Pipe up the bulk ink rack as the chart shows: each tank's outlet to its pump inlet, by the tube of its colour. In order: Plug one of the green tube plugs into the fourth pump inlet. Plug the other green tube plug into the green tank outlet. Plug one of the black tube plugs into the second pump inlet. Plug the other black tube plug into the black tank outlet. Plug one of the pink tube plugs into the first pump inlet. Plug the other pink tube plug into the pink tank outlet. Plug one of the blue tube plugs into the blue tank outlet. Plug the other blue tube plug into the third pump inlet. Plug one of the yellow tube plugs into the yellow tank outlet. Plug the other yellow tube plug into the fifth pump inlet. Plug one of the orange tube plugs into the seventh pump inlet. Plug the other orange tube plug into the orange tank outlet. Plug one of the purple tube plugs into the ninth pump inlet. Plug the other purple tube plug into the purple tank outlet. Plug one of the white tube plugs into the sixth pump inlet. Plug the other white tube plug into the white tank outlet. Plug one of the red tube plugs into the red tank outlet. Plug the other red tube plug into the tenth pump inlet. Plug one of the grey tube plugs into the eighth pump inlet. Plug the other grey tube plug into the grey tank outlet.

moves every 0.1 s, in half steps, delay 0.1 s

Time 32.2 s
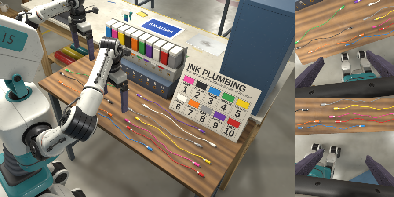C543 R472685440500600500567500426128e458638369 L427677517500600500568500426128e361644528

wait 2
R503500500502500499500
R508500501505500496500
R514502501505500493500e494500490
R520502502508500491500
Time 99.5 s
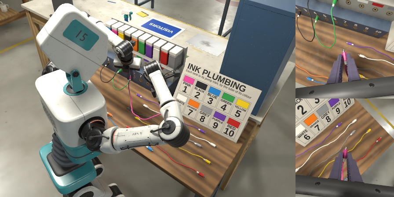C543 R536714457538593502506500400013e529660383 L484716521508593537598500480013e424650547

R468500537500480500500 L503500534500532500500
R468502537500480500500 L501500533500530500500
R474500531502484501500 L501502529500526500500
R479500523500488500500 L501502522500520500500
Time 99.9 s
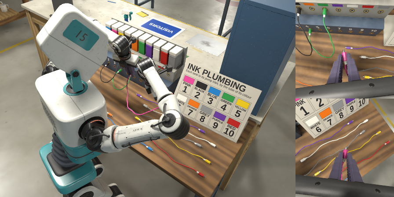C543 R529714465537593508522500402013e529659389 L485716529516593533590500457013e417655555

R485500517500490500500 L502502513500514500500
R491500511 L502502508500508500500
hold
hold
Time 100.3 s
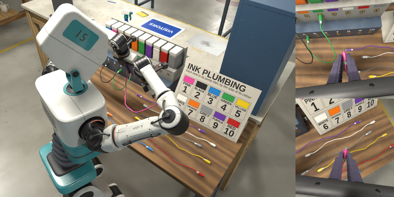C543 R525714469536593511529500404013e529658393 L485717532520593531584500446013e413657558

hold
B500500503
B500500511
B500500523
R501500503 B500500536
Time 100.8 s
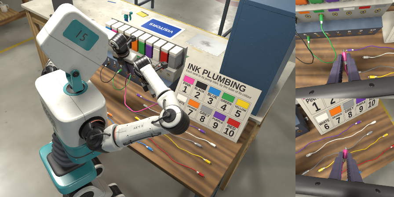C543 R525714471536593512530500405013e530658394 L484717533520593532585500447013e412657558

R501500503500498500500 L497500501 B500500546
R499500502 B500500555
L499498502 B500500563
B500500569
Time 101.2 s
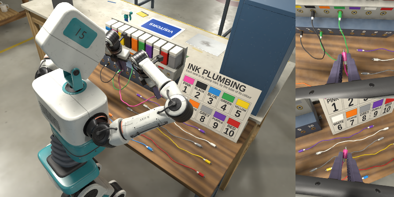C543 R520714486534593517544500410013e535658410 L470717541515593534591500460013e395658557

R499500501 L499500501 B500500573
B500500574
B500500574
B500500572
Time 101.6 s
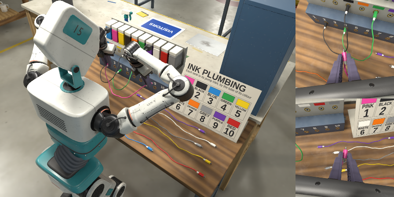C543 R507714507529593524562500422013e539658437 L446717551507593536598500481013e370658549

B500500568
B500500562
B500500554
B500500544
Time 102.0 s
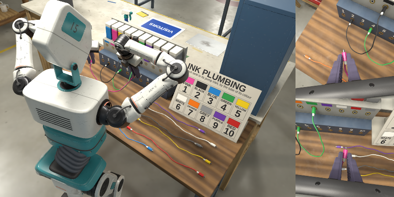C543 R491714525524593529577500437013e537658463 L422717555500593537600500502013e348658537

R502500499 L502500499 B500500533
L502500499501500502500 B500500522
B500500510
R502500499 L502500499
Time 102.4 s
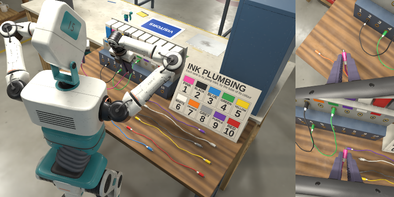C543 R481714532520593532584500446013e534658476 L410717555495593537599500513013e338657529

hold
hold
hold
R498500501 L499504504500504500500
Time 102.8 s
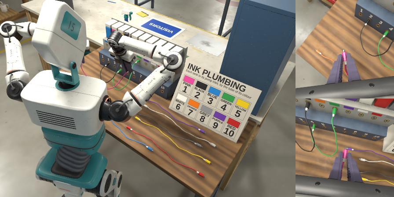C543 R481714533520593532584500446013e534658476 L410717555495593537599500513013e338657528

R495500504 L499508511500508500500
R492502507 L497516522500514500500
R488502508 L496524533500520500500
R483502512501502502500 L499532540500524500500
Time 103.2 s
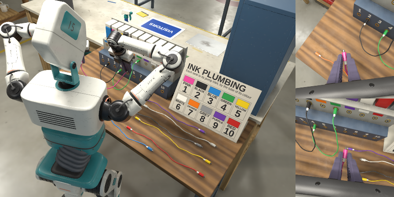C543 R480714533520593532584500446013e533658477 L410719557497593537600501507013e337659529

R479504513 L500536549500528500500
R477506514503504501500 L499538553500530500500
R475506515 L502538556501528497500
R473506513501504504500 L507542557501528497500
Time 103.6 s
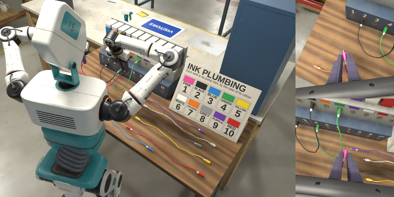C543 R476715536520593532583501444013e530657481 L409726568504593536599501486013e332667531

R471508514501506504500 L512544559502530499500
R471510514503508503500 L516544560502528499500
R471510514503508503500 L519546561500526500500e513526514
R471510514504506505500 L522546560500526500500
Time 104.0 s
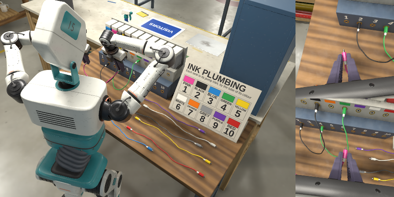C543 R470717539520593532580504440013e524656486 L412736581513593535594500465013e331675534

R471512514502508506500 L524546557502524499500
R473512513501508504500 L527544556502522499500
R473512513503506503500 L532540557502520499500
R478508510503506503500 L532534550502514499500
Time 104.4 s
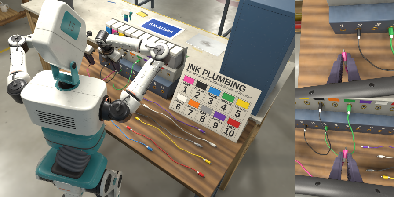C543 R463720542519593533576507436013e519656490 L417747594519593531585500448013e337682538

R481506506503506503500e483494506 L529526543502510499500
R485504507 L524518534502506499500
R491502505 L520510527
L515504518500502500500
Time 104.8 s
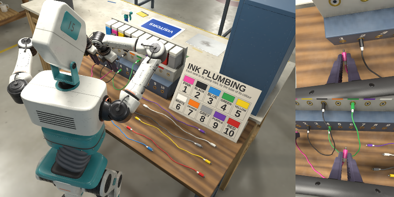C543 R459721544519592534573510433013e516656492 L423753604522593530580500441013e346687541

R496500501 L510502509
L504500505
R500500500500502500500 L501500502502500499500
hold
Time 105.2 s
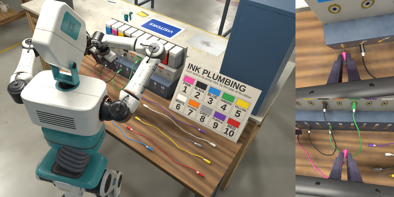C543 R458721545519592534573510433013e515656493 L425754607522593529580500440013e350688542

hold
hold
hold
L503500503
L506502506
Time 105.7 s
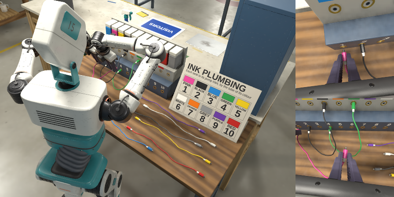C543 R458721545519592534573510432013e515656493 L425754607522593530580500440013e349688542

L507502508
L505502509
L504500507
L504502507
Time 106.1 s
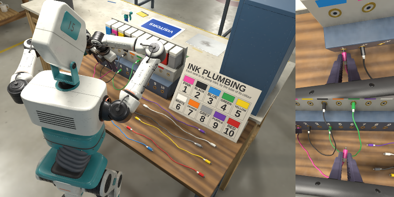C543 R458721545519592534573510432013e515656493 L426754608522593530580500440013e351689542

L505502509
L507502508
L508502512
R501500502 L509504514
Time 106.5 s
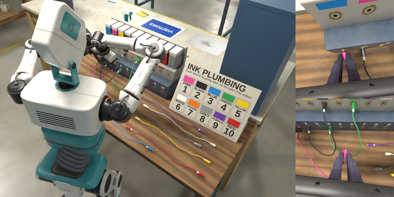C543 R458721544519592534573510432013e515656493 L427754609522593529580500440013e353689543

L510502516
L511502513
L508502512
hold
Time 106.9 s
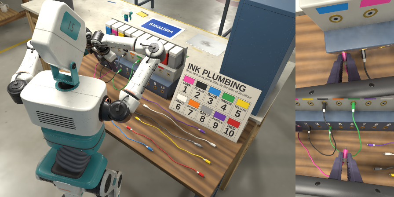C543 R458721544519592534573510432013e515656493 L428754610521593529580500440012e355689543

hold
L503502503
L499502498503500497514
L499500496501500497513
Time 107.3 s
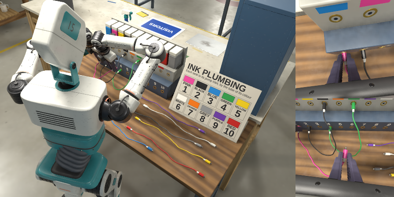C543 R458721545519592534573510432013e515656493 L428754610522593530580501440012e355689543

hold
hold
hold
hold
hold
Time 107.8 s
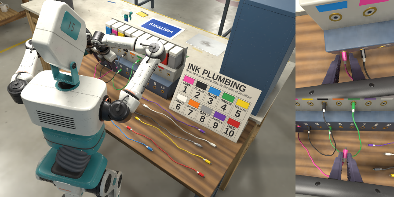C543 R458721545519592534573510432013e515656493 L428754610522593530580500440025e354689543

hold
R498500501 L497494497
L494482494
R494500502 L483466489500498500500
R489500506 L473454482500494500500
R484500514 L459448472500490500500
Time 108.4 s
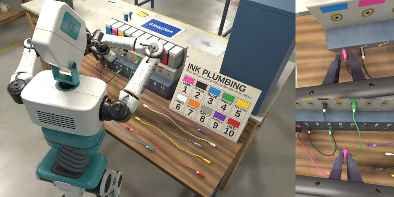C543 R458721545519592534573510432013e514656493 L426750608522593530580500440025e351687542

R480500522501498502500 L449448467500488500500e445462481
R475500525503498503500 L441452463498486501500
R470500531503498503500 L438456460498482501500
R467500534503498503500 L435460459498480501500
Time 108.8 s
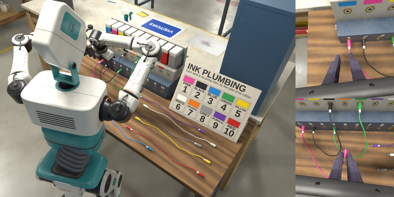C543 R453721549518592534573511433013e510656496 L415739601520593532585500448025e339680538

R466500537503498503500 L433464459498480501500
R465500541506498504500 L433468457498478501500
R462502544506498504500 L430470456498476501500
R463502546506496504500 L430474454498474501500
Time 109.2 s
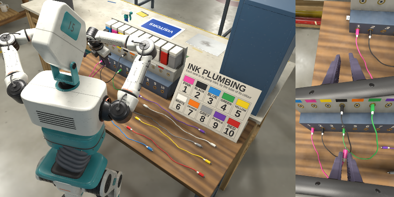C543 R446721558515592537574514434013e504658500 L400730592514593535593500462025e326676531

R464502550506496506500 L431476452498472501500
R467504551507496508500 L432476449498472501500
R467506553507496508500 L434478448498470501500
R470506555507496508500e475512515 L436480448498468501500e463492464
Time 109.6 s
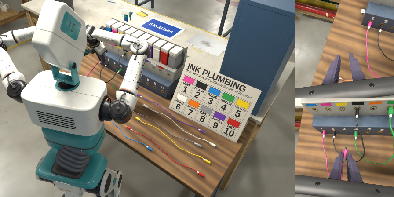C543 R438722568510591540575520436013e497661505 L385725581507592537598500482025e314675523

R475506557507498508500 L438480447498468501500
R481504557509496508500 L442482448498468501500
R486508558509496508500 L447484448498468501500
R493510561508496510500 L451488449496468501500
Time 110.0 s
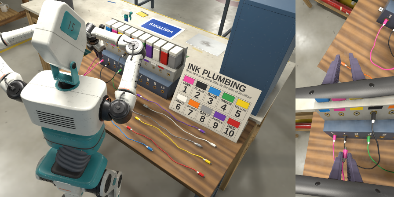C543 R432723581504589545575527440013e491665508 L371720570498592538600499506025e305674515

R502512561508498510500 L455490450498468501500
R514512561508498510500 L461492452498468501500
R526512559509498508500 L465494453498468501500
R535512554506498506500 L476496460499474503500
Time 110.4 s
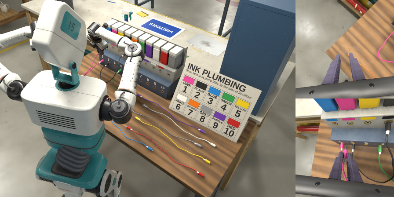C543 R432726594496587549574536443013e490671511 L361718558490593536595499530025e300675509

R538510544504498505500 L483496470499480503500e497490492
R532506533503500503500 L492496482498488501500
R525504525 L497498491498494501500
R518502517 L498500494498496501500
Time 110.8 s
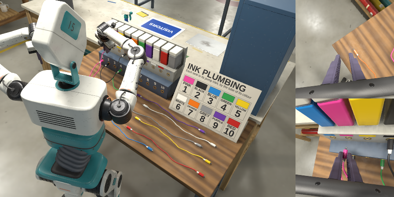C543 R440728604492585552573540445013e493675512 L358717551483593534590500544025e299674507

R512500511
hold
R501500502
hold
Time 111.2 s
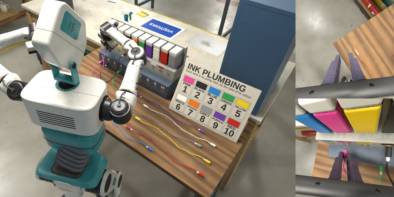C543 R443728607493585552573540445013e493676512 L357717551483593533589500546025e300674508

hold
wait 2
R503500503
R506500506
R507500508
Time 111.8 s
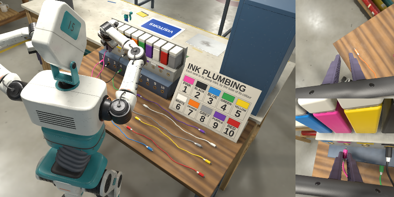C543 R443728608493585552573540445013e493676512 L357717551483593533589500546025e300674508

R505500509
R505500509
R504500507
R507502508
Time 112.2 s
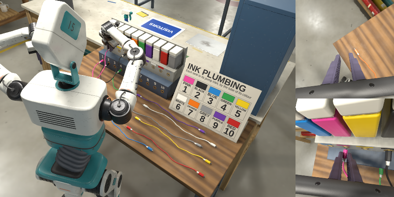C543 R444729609493585552573540445013e492677513 L357717551483593533589500546025e300674508

R508502510
R508502512
R509502514
R511500515
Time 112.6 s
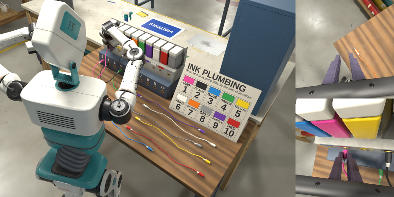C543 R445729610492585552573540445013e492678513 L357717551483593533589500546025e300674508

R514500516
R514500516
hold
hold
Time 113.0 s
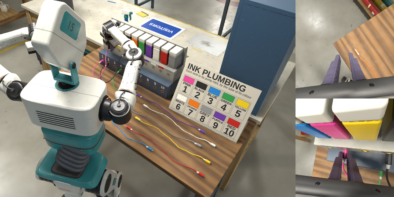C543 R445729611492586551573540445013e491678513 L357716550483593533589500546025e300674508

hold
hold
R506500506
R503500503504502499514
R503500501502500499513
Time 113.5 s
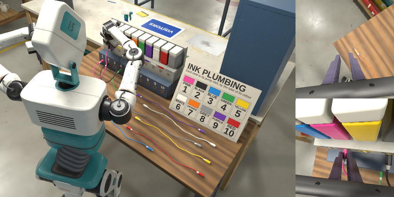C543 R446729611492585552573540445013e491678513 L357717551483593533589500546025e300674508

R503500501502500499500
hold
hold
hold
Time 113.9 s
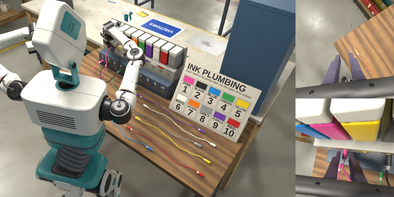C543 R446729611492585552573541445026e492678513 L357717551483593533589500546025e300674508

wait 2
R501492496
R502482487497500499500
R506470473496502495500
R509460459495502491500 L502502499500498500500
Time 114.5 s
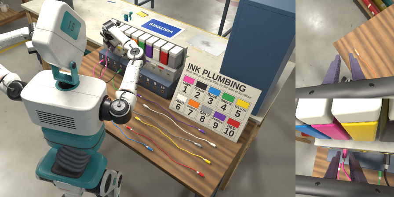C543 R446727610493585552573540445026e493677512 L357717551483593533589500546025e300674508

R517456444492504490500 L506502494500494500500
R524458433490508489500 L511502490500490500500
R528468427487510487500 L518504485500484500500
R530476426487512487500 L521508480500480500500
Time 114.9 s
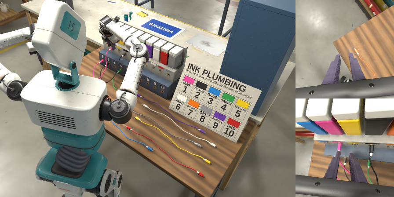C543 R450718598501588548574532440026e497668509 L359717550481593532587500550025e301673509

R535480423488514489500 L526510478500478500500e526468514
R536484420488514489500 L530510475500474500500e534458512
R538488419489516491500e526468472 L533510472500470500500
R539494421489518491500 L535512471499470498500e543458515
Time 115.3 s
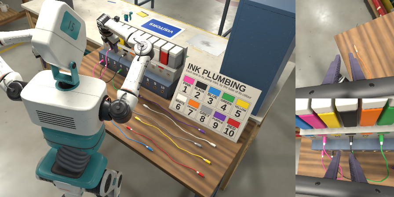C543 R457713581513591540570520431026e503661503 L364719545475593528576500564025e307666513

R540498425489518491500 L535512471499470498500e545452508
R541502427489518493500 L535510471500468500500
R543504426490520495500 L535510471500468500500
R546506425490522495500 L535514471499470498500
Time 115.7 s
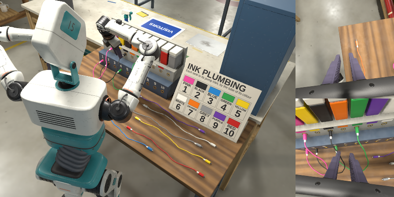C543 R466712565523592532561512422026e509656497 L372721538469593522559500581025e318656516

R548510424492522494500 L533514472499470498500
R550512422492522496500 L531512473499472498500
R552514423493524498500 L530510475499474498500e539480508
R553516427493526498500 L526510478500476500500
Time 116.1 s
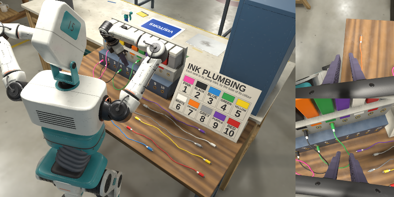C543 R476714548531592522547505412026e518655490 L379724532466593514539500592025e328652520

R553518431493526498500 L523508480500480500500
R552520436493526498500e536504463 L518508483500484500500
R546518442496524499500 L513504489499488498500
R538516449497520499500 L508502493499492498500
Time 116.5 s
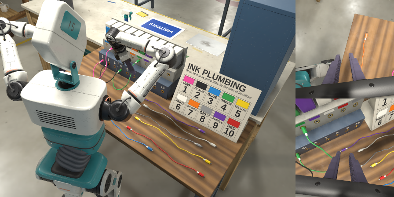C543 R488718532535593512530501404026e527655482 L384726528463593509523500597025e336649521

R531514460497516499500e520496472 L505502496
R524512471498514501500e509486471
R515508482498510501500 L500502500500500500500
R509504489
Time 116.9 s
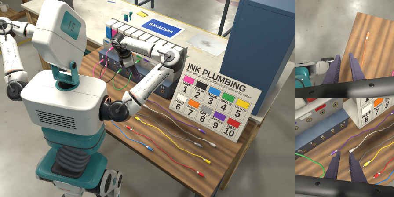C543 R496721523537593507517501401026e532655475 L386727527464593507520500598025e337649521

R504502494500502500500
hold
hold
B500500499
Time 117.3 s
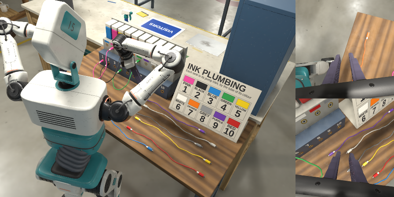C543 R497722522537593506514500401026e533655474 L386727527464593507519500598025e337649521

B500500491
B500500478
R502500499 B500500463
R504500499 L502498499 B500500450
